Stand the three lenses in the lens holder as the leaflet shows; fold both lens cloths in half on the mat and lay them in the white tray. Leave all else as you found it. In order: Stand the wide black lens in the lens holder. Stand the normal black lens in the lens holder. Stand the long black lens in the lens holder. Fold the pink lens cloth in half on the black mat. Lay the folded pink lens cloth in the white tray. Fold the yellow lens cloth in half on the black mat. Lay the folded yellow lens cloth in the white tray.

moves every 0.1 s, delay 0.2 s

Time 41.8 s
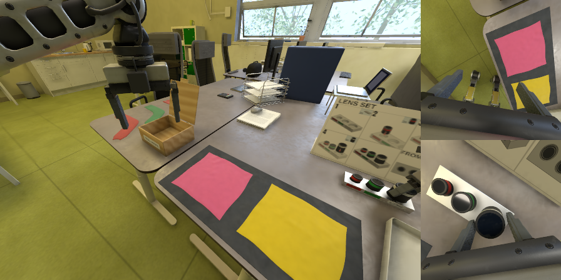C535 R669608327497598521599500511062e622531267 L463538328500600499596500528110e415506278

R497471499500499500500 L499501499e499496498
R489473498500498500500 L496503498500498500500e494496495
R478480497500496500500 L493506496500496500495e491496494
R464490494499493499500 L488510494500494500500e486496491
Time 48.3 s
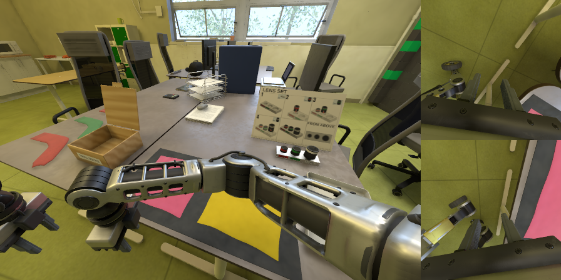C535 R445606290499600499499501600042e515558304 L388605290501600499499501600042e370530223

hold
hold
hold
B501500494
B504500480
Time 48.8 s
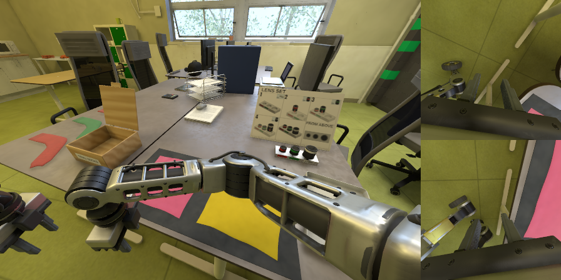C535 R445606290500600499499501600042e515558304 L388605290501600499499501600042e370530222

B508500463
L501500502 B511500448
R501500501 B512499439
B513499435
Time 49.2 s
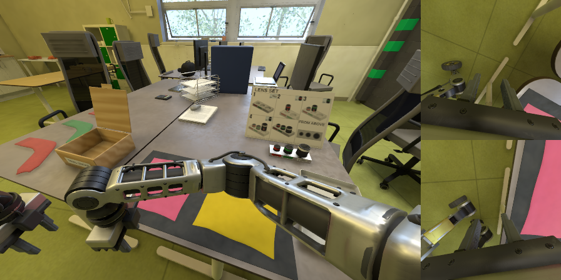C535 R445606291500600499499501600042e517558305 L388605290501600499499501600042e370530226

B513499437
B511499445
B509500457
B505500473
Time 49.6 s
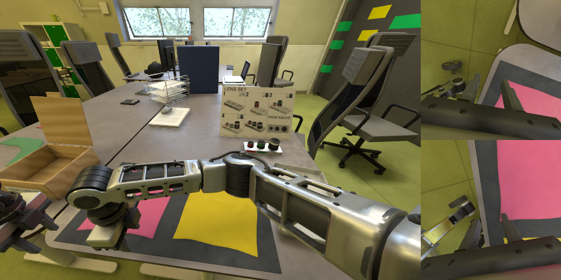C536 R445606291500600499499501600042e517558305 L388605290501600499499501600042e370530226

B502500489
R499500499 L499500498
hold
hold
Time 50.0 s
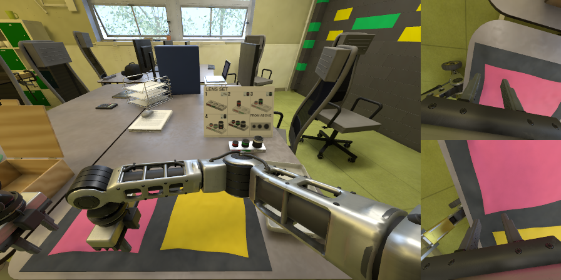C535 R445606291499600499499501600042e515558304 L388605290501600499499501600042e370530222

hold
R500505500 L500506501
R500512501 L500513502
R501520502 L500520503500501501500
